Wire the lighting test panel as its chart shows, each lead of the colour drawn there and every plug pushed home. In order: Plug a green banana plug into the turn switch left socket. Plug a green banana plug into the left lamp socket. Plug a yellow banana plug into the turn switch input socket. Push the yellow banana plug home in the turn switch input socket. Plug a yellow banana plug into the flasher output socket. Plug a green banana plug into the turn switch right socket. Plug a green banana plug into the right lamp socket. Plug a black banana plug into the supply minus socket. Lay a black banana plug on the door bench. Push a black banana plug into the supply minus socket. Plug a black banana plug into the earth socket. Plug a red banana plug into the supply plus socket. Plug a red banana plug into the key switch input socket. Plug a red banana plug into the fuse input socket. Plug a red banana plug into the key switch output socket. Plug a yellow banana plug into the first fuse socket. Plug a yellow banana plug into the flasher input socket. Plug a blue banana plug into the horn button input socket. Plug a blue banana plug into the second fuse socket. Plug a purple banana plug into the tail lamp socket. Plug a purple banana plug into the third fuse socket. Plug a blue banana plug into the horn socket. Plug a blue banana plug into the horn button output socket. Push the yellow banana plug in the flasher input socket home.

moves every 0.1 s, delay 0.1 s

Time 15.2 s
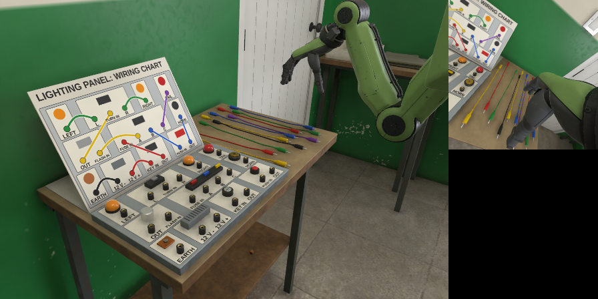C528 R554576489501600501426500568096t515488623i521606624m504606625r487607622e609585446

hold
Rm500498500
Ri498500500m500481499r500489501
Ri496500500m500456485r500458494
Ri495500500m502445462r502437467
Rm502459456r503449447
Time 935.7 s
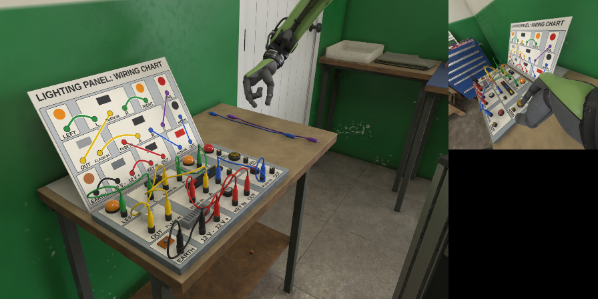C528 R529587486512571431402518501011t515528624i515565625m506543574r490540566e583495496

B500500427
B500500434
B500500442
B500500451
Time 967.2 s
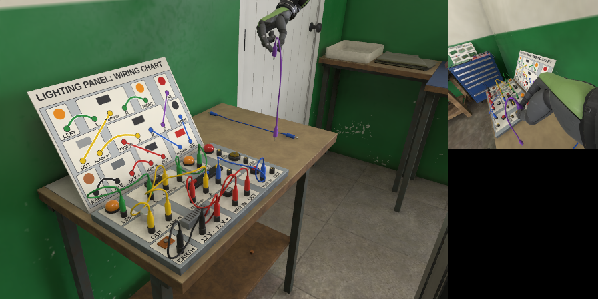C528 R536553503511572432401503488001t516536623i516558625m506546562r490544555e597474508

R503508503502502499500
R503508503502503499500
R504508502502503500500
R504508502502503500500
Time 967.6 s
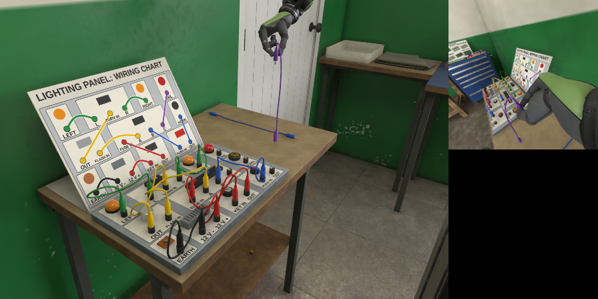C528 R537557504509574433400504491001t516536623i516558625m506546562r490544555e598476508

R505507502502503499500
R505507502502503499500
R504508502501503499500
R503508502500504500500
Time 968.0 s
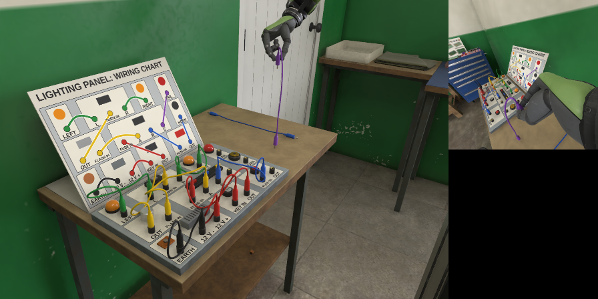C528 R539560505507575434400505496001t516536623i516558625m506546562r490544555e600477508

R499506500497508502500
R495505497493512504500
R493506494491514505500
R491507493491515505500
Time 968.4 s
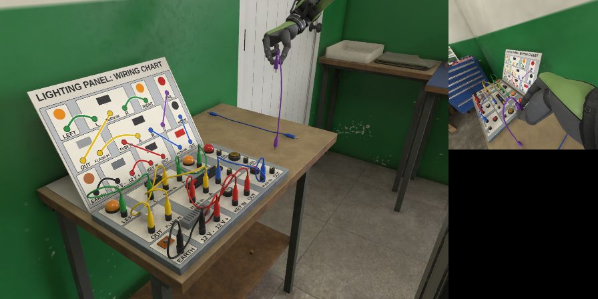C528 R537563505495571429400502509001t516536623i516558625m506546562r490544555e605482507

R489509492490515505500
R487511491490515505500
R486514490491515504500
R485515489493514504500t500510497
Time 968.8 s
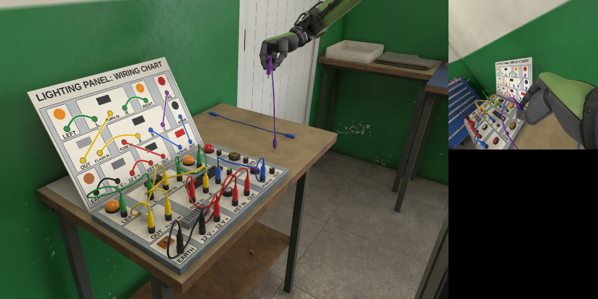C528 R531566502474559423405498530001t516536623i516558625m506546562r490544555e613494504

R484517488495514504500
R483518487497513503500
R484519486499513502500t501512496i502488496
R485521486499513502500t502515495i503485495
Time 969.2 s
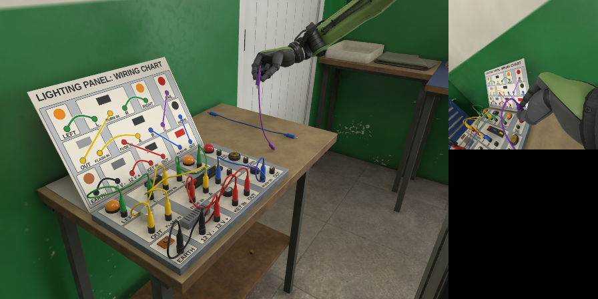C528 R524573497457552426413496549001t515535624i516558625m506546562r490544555e617506498

R485522486500513501500t501511496i501489496
R485523486501513500500t502514496i502487495
R485523486501512500500t502516494i502484493
R485523485500511500500t503519493i503482492
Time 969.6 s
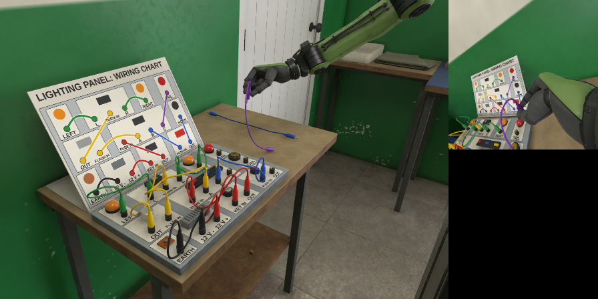C528 R517583492443551435423495564001t515536624i516557625m506546562r490544555e619518490

R485522485500511499500t503517493i502484493
R484522484500510499500t502511497i501490497
R484521484501508499500
R483520484501507499500i502489496
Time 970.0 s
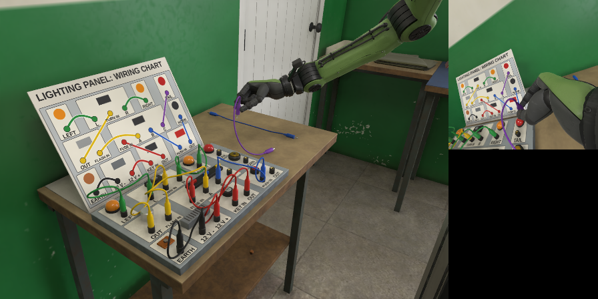C528 R510592486434551445434496575001t515536624i516558625m506546562r490544555e618530479

R482518483500506499500
R482517483500505499500
R483514484500504499500
R485512486500503499500
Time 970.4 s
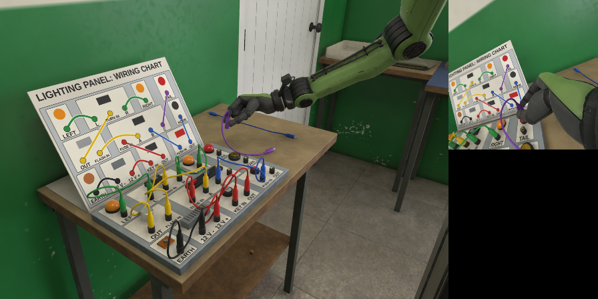C528 R502600479430552451440496580001t515536624i516558625m506546562r490544555e612539469

R488509489500502499500
R490507491500502499500
R493504493
R496502496
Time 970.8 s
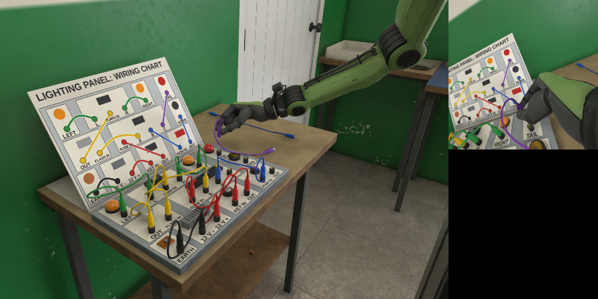C528 R497604475429553453443497582001t515535624i516558625m506546562r490544555e607544462

hold
hold
hold
hold
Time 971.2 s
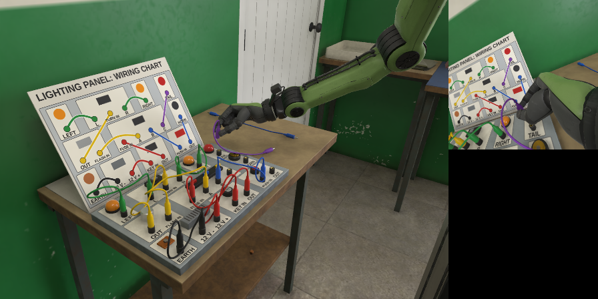C528 R496604474429553453443497582001t515535624i516558625m506546562r490544555e606544461

hold
hold
hold
hold
R501502500500501499500
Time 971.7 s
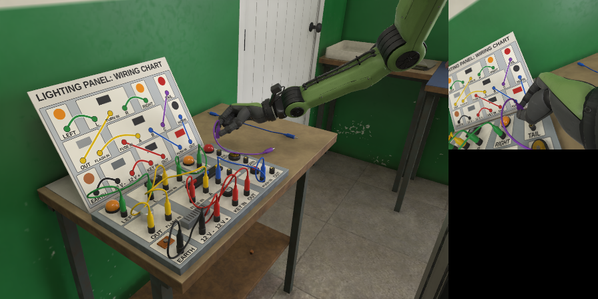C528 R496604474429553453443497582001t515535624i516558625m506546562r490544555e606544461

R501505499500501498500
R501508499500502497500
R500509499499502497500
R500509500499503496500
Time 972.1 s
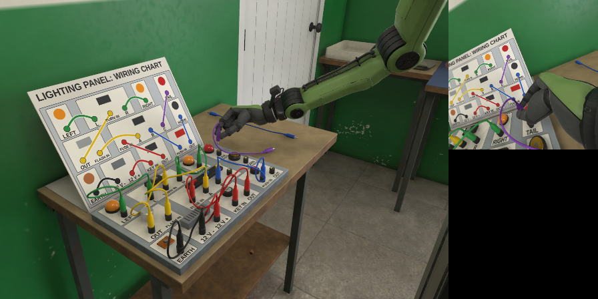C528 R497607474430555454445499583001t515535624i516558625m506546562r490544555e606545461

R501509500500503496500
R501507499500502497500
R501505499500501498500
R501502500500501499500
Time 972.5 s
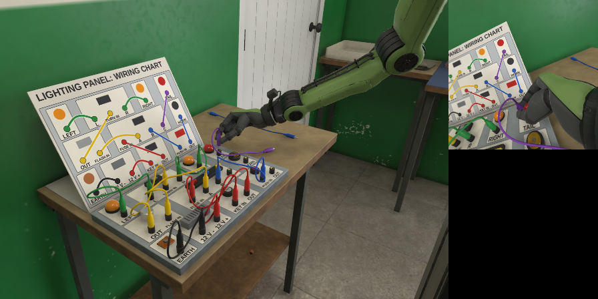C528 R497610474432558456447503585001t515535624i516558625m506546562r490544555e605546459

Rt503512496i502490497
hold
hold
hold
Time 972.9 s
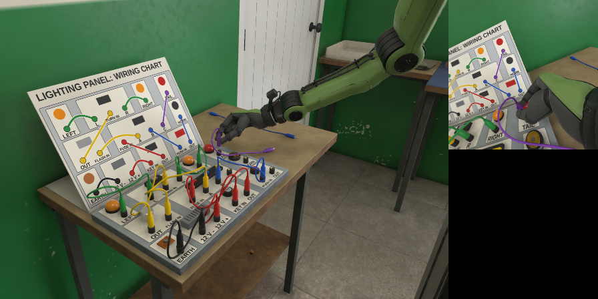C528 R497611474432558456448503585001t516536624i517558625m506546562r490544555e605546459

hold
R500500500501500500500
R500500500502499499500
R499501500
R500503501501500500500
